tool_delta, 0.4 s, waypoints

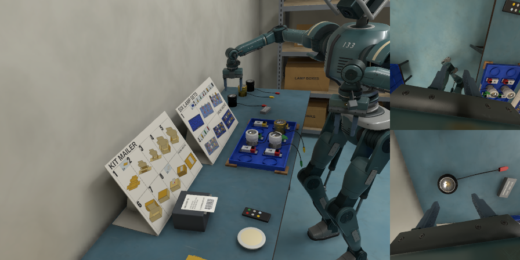R 162 679 1757, 0 100 -1, 97 0 -25, 77. L 454 548 931, 0 100 0, -85 0 53, 39. Base. Camera 1605, -5 47 88, 100 10 0

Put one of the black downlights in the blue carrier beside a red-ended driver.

R530487524501501504500 L500500500 B500500500
